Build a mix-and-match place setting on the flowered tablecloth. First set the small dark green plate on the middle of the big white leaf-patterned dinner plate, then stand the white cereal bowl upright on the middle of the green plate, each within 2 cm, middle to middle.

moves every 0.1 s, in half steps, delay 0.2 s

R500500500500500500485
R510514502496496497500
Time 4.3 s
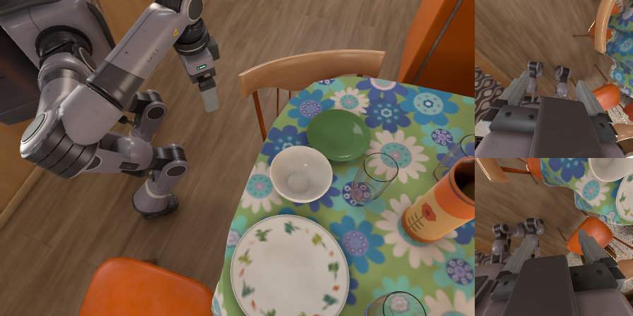C561 R474638370500600501541500409094e430599315 L458633472499600500541500409094e415600525

R524534503489490497461
R539554504483486493500
R552568504478480489460
R557574505476478485476
R561570508477478483472
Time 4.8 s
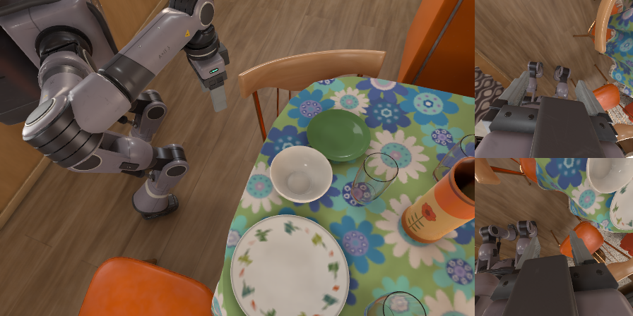C561 R480647371504600491548490413052e433596318 L458633472499600500541500409094e415600525

R562562510479476482500
R561556508479476482500
R562548510478476480500
R562540510480476479500
R562534510482478480500
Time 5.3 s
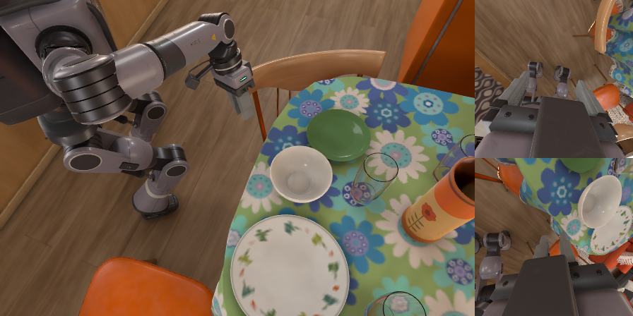C561 R497664373523593473561464430024e445588330 L458633472499600500541500409094e415600525

R565532511483478477500
R566530512483476477500
R564530513483476477500e536518537
R563530512484476475500e535536522
R563530512486478474500e534538520
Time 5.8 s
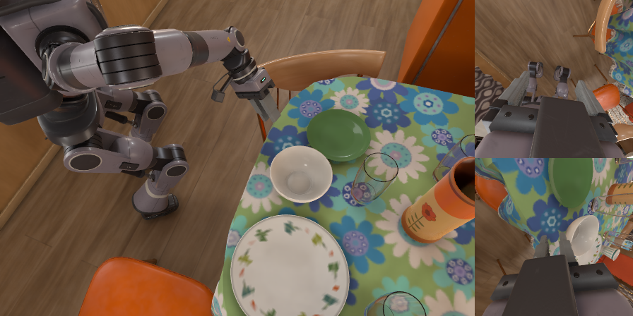C561 R515675376549580464565440454024e458589346 L458633472499600500541500409094e415600525

R564528513489478474500
R563526516489476474500
R554524512489480476500
R543518509492484481500
R525510505496490488500
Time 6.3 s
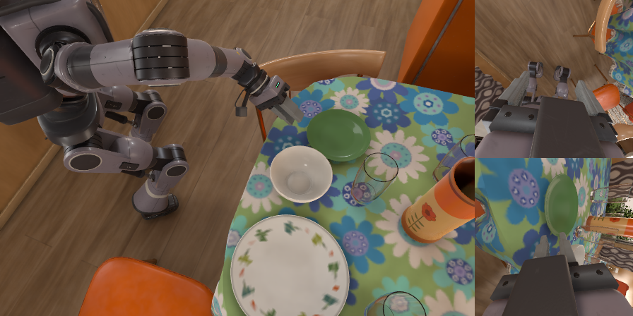C561 R530682380570564468558423474024e465596352 L458633472499600500541500409094e415600525

R510502502
hold
hold
R500504500
R505516502499500498500
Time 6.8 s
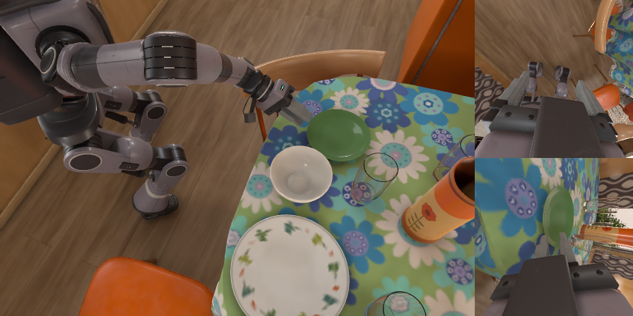C561 R535684381576558470554418479024e468600355 L458633472499600500541500409094e415600525

R513526502
R518528499
R519524497
R518514495
R517508493
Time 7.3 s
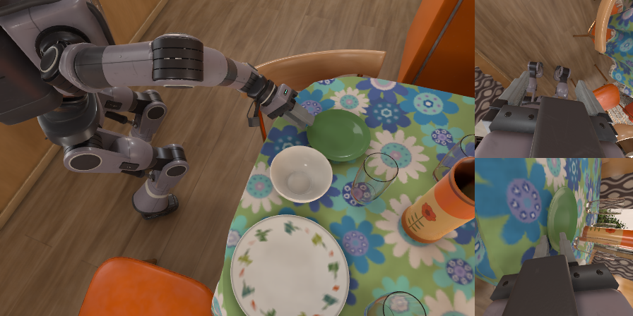C561 R538689381576557470553418479024e470603357 L458633472499600500541500409094e415600525

R517506493
R515504494
R510502497
hold
hold
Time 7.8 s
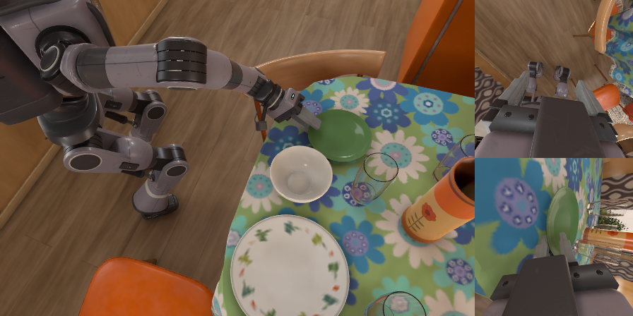C561 R542691379577557470553418479024e471606358 L458632472499600500541500409094e415600525

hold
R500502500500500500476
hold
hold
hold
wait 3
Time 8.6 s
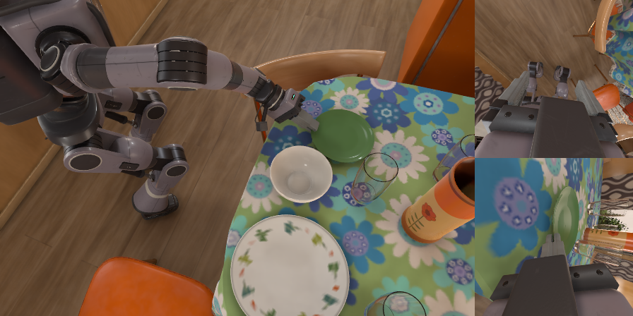C561 R542692379577557470553418479003e471606358 L458633472499600500541500409094e415600525

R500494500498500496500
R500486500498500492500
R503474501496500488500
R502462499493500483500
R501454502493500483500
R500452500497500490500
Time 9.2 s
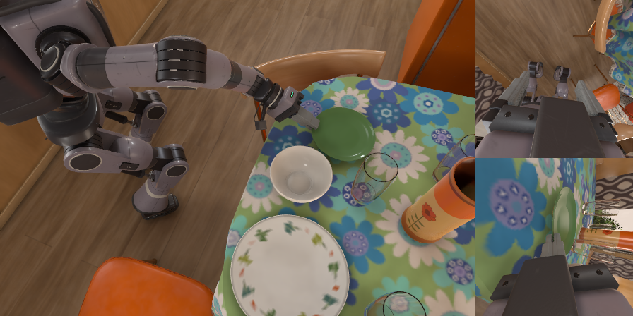C561 R543688379580552469548414481003e471605358 L458633472499600500541500409094e415600525

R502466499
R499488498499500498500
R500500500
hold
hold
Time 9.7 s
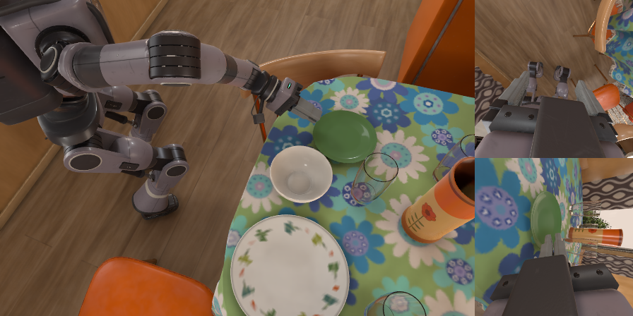C561 R543680379583545468542411483007e469601357 L458633472499600500541500409094e415600525

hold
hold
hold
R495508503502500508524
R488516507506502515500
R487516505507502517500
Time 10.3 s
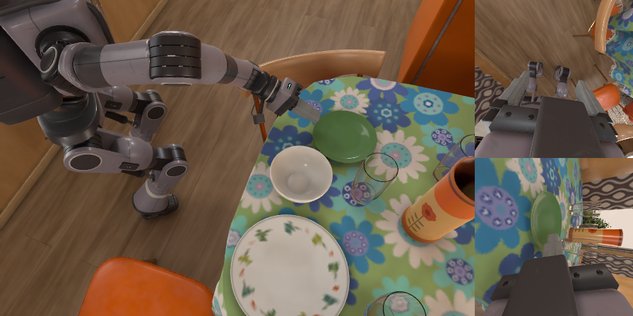C561 R542680379583546468543411483000e469602357 L458633472499600500541500409094e415600525

R488516504507500517500
R493510504
hold
hold
hold
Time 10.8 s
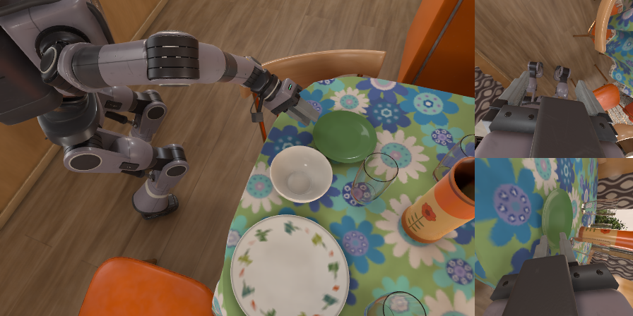C561 R540683380576557470553418479024e469601356 L458633472499600500541500409094e415600525

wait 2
R504516498
R507532496
R512534493
R517526493
R517516493498498501500
R517508493
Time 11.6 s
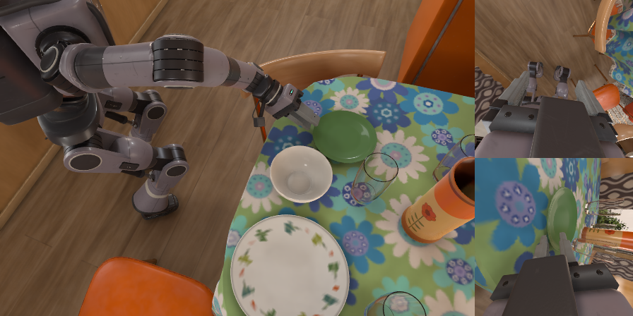C561 R541689380576557470553418479024e470604357 L458633472499600500541500409094e415600525

R517504493500500500500
R515506494
hold
R504502498
hold
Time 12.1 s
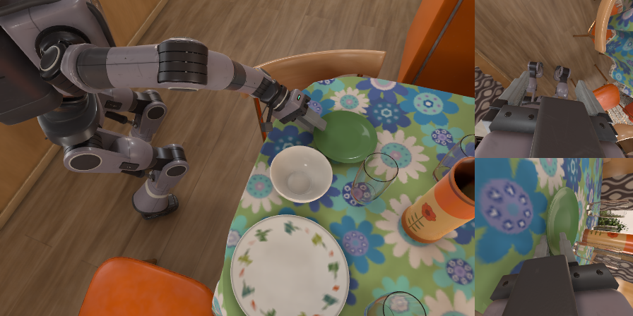C561 R546691378576557470553418479024e471607359 L458632472499600500541500409094e415600525

hold
hold
R502502499500500500476
hold
hold
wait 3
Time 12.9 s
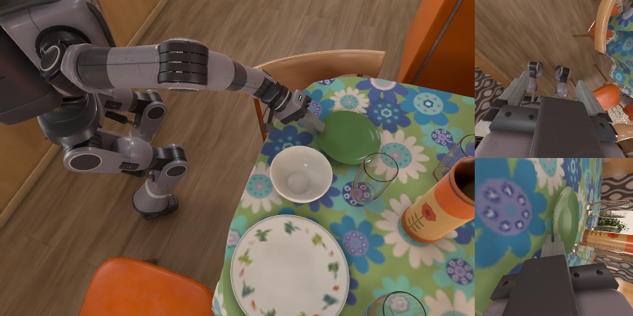C561 R546692378576557470554418480004e471607359 L458633472499600500541500409094e415600525

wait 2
R500494500500500496500
R500484500498500492500
R500472500495500487500
R501460502493500483500
R500452500494500485500
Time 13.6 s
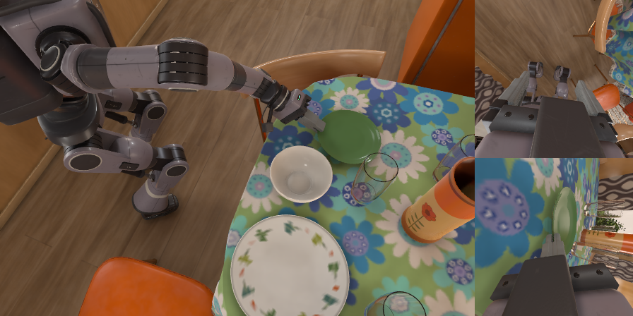C561 R546689378578554470551416480003e471607358 L458633472499600500541500409094e415600525

R500452500497500490500
R502470499497500495500
hold
hold
hold
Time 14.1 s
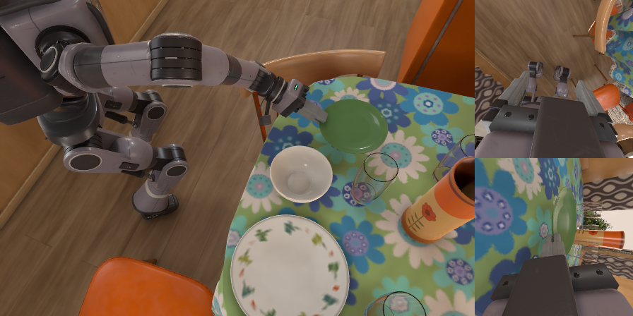C561 R546680378583546468543411483003e470602357 L458633472499600500541500409094e415600525

R500466500
R500430500
R495404498501502497500
R489398492499504498500
R471402479499508498500
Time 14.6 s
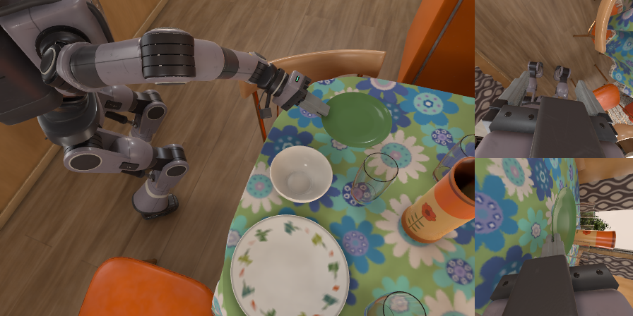C561 R546670378583546468543411483003e467598355 L458633472499600500541500409094e415600525

R451416463499512498500
R430450447499516498500
R418480433499520498500
R419494421499524498500
R425498411499524498500
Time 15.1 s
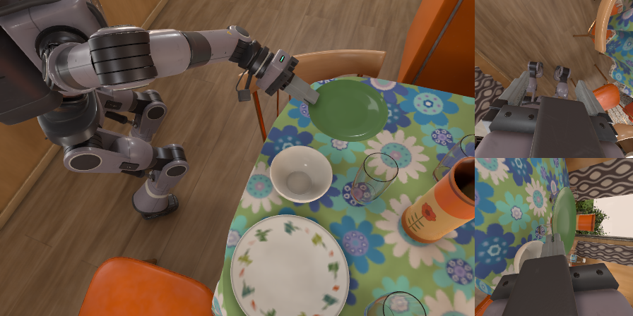C561 R533650368579546460541411479003e455586343 L458633472499600500541500409094e415600525

R435500403499524498500
R441502398499526498500
R445506398499526498500e446510454
R452512398497524499500e449498468
R459524397497524499500e459496479
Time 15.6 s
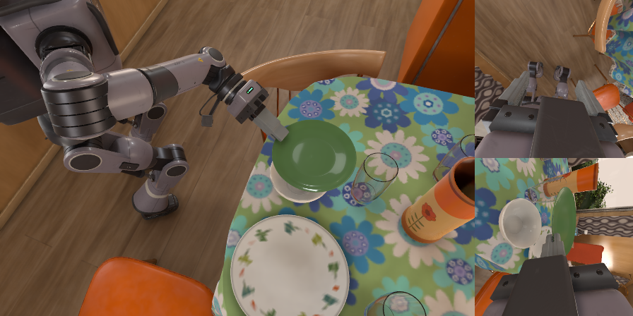C561 R515650343568546443535411470003e440590325 L458633472499600500541500409094e415600525

R465540401497522499500
R475560407497520499500
R483574418497516499500
R492584430499514498500
R496588438499512498500
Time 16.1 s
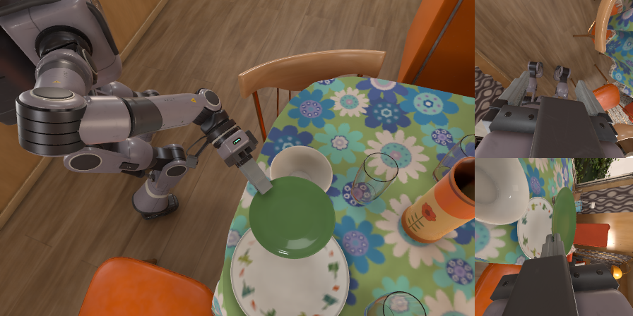C561 R506661317556545430528411465003e431591319 L458633472499600500541500409094e415600525

R499576451498510501500
R499556464498506501500
R499526482
R500508496
hold
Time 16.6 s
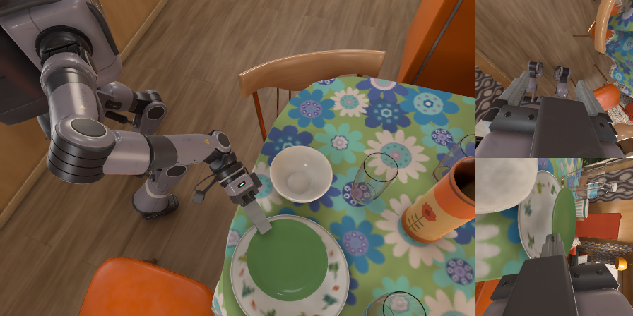C561 R505680303549545426525411462003e435605315 L458633472499600500541500409094e415600525

hold
hold
hold
R500496500
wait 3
R505512488500502500500
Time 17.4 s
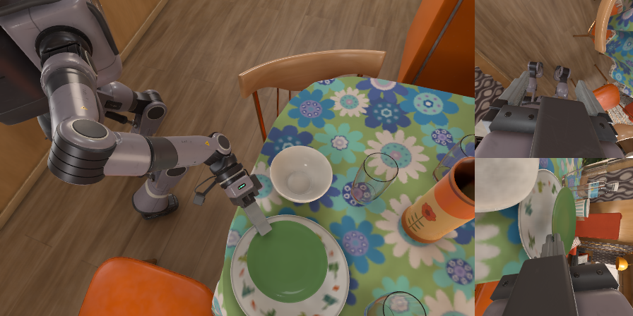C561 R505680303550545426525411462003e435606315 L458633472499600500541500409094e415600525

R508524477504502503500
R506528481505500504500
R502526492504500503500
R499522498504500503500
R499516498504500503514
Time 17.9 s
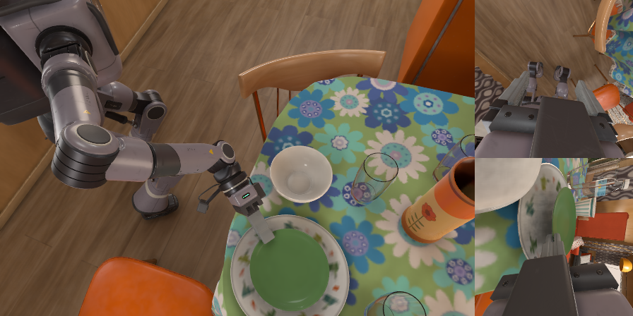C561 R507686300548549427527413459003e436609314 L458633472499600500541500409094e415600525

R499508498503500501509
hold
hold
hold
hold
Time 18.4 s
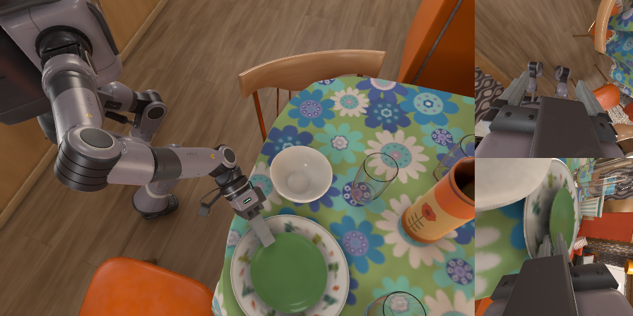C561 R507689299547552428528414457018e436610314 L458633472499600500541500409094e415600525

hold
hold
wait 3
R500502500
hold
R500500500
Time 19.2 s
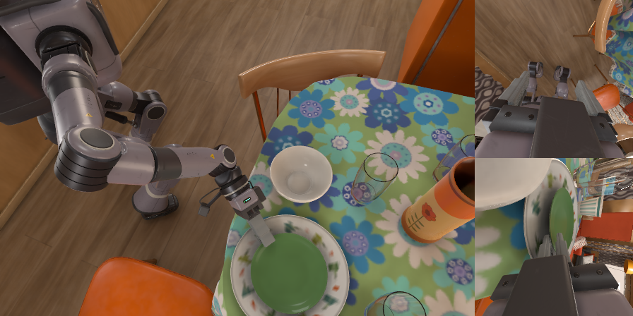C561 R507689299547551428528414457012e436610314 L458633472499600500541500409094e415600525

hold
R498498501
R494492510
R488486520
R484476525504500503500
R485468526508500507510
